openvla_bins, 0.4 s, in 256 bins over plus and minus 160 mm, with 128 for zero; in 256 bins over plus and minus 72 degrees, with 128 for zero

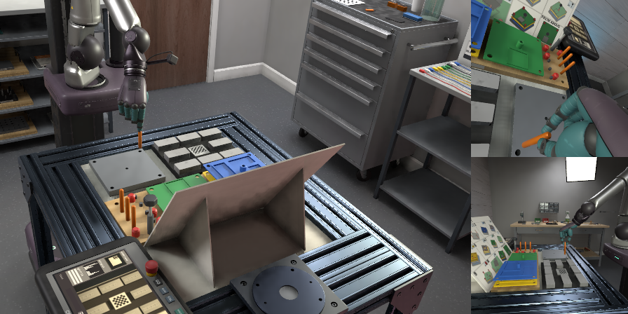R -270 -88 1375, -10 84 53, 10 54 -84, 0, tips 15 36 124, 16 55 126, 6 45 63, -10 42 56, -22 42 51. Base. Camera 1643, 9 -84 -53

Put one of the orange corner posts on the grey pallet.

127 129 135 128 128 128 0 128 128 128 128 128 128 128 128 128 128 128 128 128 128 128 128 128 128
